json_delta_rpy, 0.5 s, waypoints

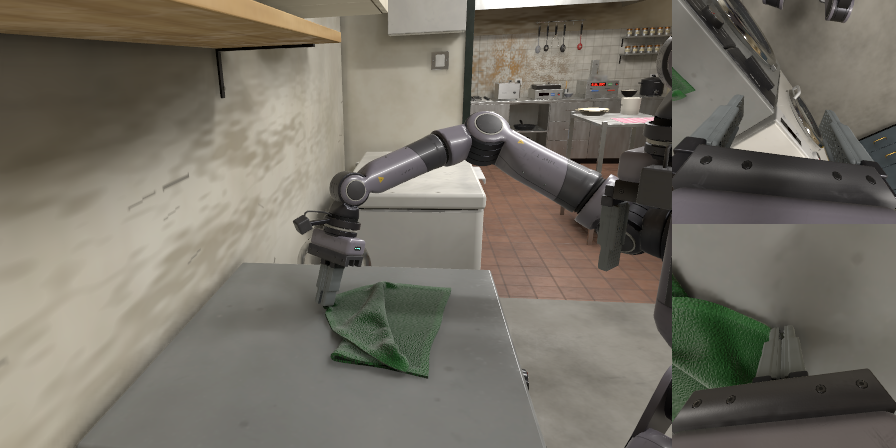R 487 -573 25, 33 3 -94, 21 -98 4, 4. L 398 -69 220, 0 0 -100, 0 100 0, 94. Camera 932 122 434, -54 -79 -31, -82 58 -4

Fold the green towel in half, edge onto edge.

{"right": {"position": {"x": -20.6, "y": 38.9, "z": 22.9}, "rotation": {"roll": -6.3, "pitch": -1.7, "yaw": 19.9}}, "left": {"position": {"x": -0.2, "y": 0.0, "z": 0.0}}}
